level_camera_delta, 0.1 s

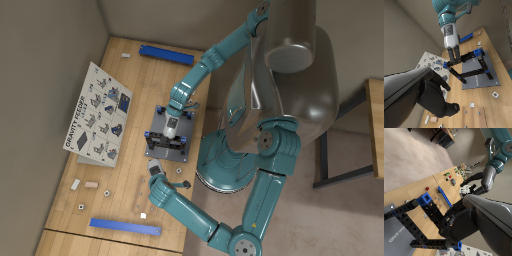R -64 1045 362, -32 95 0, -15 -5 -99, 16, tips 15 31 124, 21 62 126, 4 63 125. L -83 1007 196, 0 100 0, 43 0 -90, 22, tips 15 -21 124, 16 -73 125, 6 -43 74. Base. Camera 1282, 4 93 36, 100 -5 0

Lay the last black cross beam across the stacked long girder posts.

R500507500500500500485t500508498i500494498m500498499 L500500500500500500499t500500500i499501500m500500500 B500500500
